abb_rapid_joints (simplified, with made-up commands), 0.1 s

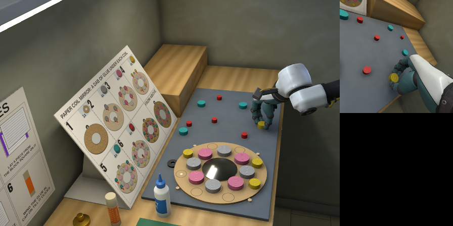R joints -25 39 104 -2 -69 84, 292 -497 26, 0 0 -100, 45 -89 0, 22, tips 15 28 124, 23 65 125, 6 64 125, -10 41 57, -21 41 52. Torso joints 435. Base. Camera 465 486 684, 10 -84 -53, -99 -8 -7
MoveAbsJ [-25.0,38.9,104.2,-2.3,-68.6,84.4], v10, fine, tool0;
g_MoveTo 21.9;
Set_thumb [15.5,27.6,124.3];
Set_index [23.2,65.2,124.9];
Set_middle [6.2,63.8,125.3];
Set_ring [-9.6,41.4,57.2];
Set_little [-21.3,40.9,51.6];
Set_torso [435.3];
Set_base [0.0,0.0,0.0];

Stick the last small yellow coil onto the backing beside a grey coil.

MoveAbsJ [-26.2,41.1,106.6,-0.8,-70.2,85.7], v100, fine, tool0;
g_MoveTo 7.3;
Set_thumb [16.0,35.6,122.6];
Set_index [22.7,62.2,124.1];
Set_middle [6.0,59.6,124.0];
Set_ring [-10.6,42.4,56.3];
Set_little [-21.0,41.0,51.4];
Set_base [0.0,0.1,0.0];
